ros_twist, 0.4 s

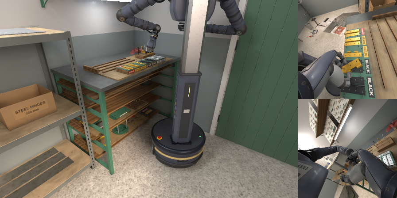R 235 -7 1221, -75 66 9, 66 75 -1, 45, tips 15 17 124, 21 77 125, 4 77 125, -12 78 122, -27 80 109. L 214 301 983, 26 21 -94, 94 -28 20, 17, tips 17 -24 107, 17 -68 108, 6 -45 63, -10 -43 56, -22 -41 51. Base. Camera -1298 386 1314, 88 -6 -46, -7 -100 1

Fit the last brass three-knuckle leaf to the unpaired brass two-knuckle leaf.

right_twist: {linear: {x: 0.000, y: 0.000, z: 0.000}, angular: {x: 0.00, y: 0.00, z: 0.00}}
right_gripper: {position: 0.045}
right_thumb: {thumb_x: 0.000, thumb_y: 0.000, thumb_z: 0.000}
right_index: {index_x: 0.000, index_y: 0.000, index_z: 0.000}
right_middle: {middle_x: 0.000, middle_y: 0.000, middle_z: 0.000}
right_ring: {ring_x: 0.000, ring_y: 0.000, ring_z: 0.000}
right_little: {little_x: 0.000, little_y: 0.000, little_z: 0.000}
left_twist: {linear: {x: -0.171, y: 0.155, z: -0.094}, angular: {x: 0.00, y: 0.46, z: -0.85}}
left_gripper: {position: 0.002}
left_thumb: {thumb_x: 0.000, thumb_y: 0.000, thumb_z: 0.000}
left_index: {index_x: 0.000, index_y: 0.000, index_z: 0.000}
left_middle: {middle_x: 0.000, middle_y: 0.000, middle_z: 0.000}
left_ring: {ring_x: 0.000, ring_y: 0.000, ring_z: 0.000}
left_little: {little_x: 0.000, little_y: 0.000, little_z: 0.000}
cmd_vel: {linear: {x: 0.000, y: 0.000}, angular: {z: 0.000}}
